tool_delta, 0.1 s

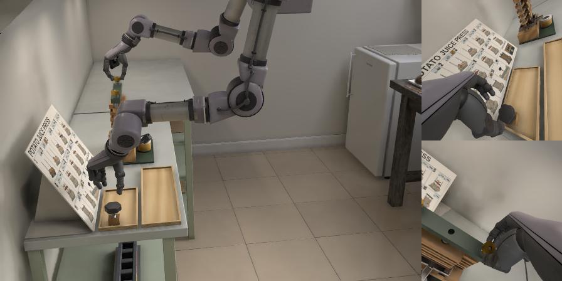R -376 467 1835, 0 100 0, -100 0 -9, 21, tips 15 27 124, 22 64 125, 5 62 125, -12 42 56, -28 40 51. L -297 631 1222, 0 100 0, 80 0 -60, 54, tips 15 -12 124, 24 -81 125, 5 -81 125, -11 -40 66, -27 -38 59. Base. Camera 757, -1 37 93, 100 2 0

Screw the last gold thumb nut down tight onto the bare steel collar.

R500500500500500555485t502516496i499493498m500493497r500500500l500500500 L499500500500500500499t500500500i500500500m500501500r500499499l500500499 B500500500
